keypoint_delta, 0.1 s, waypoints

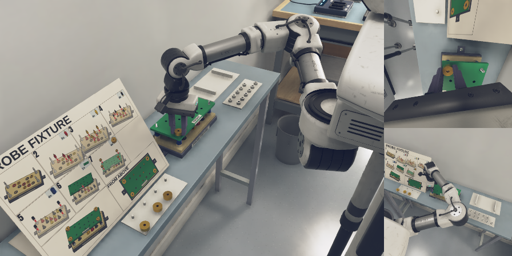R -48 622 790, 0 100 0, -97 0 26, 23. Base. Camera 710, -1 61 79, 100 1 0

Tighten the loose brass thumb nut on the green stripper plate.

R500500499489499493513499507 B501500500
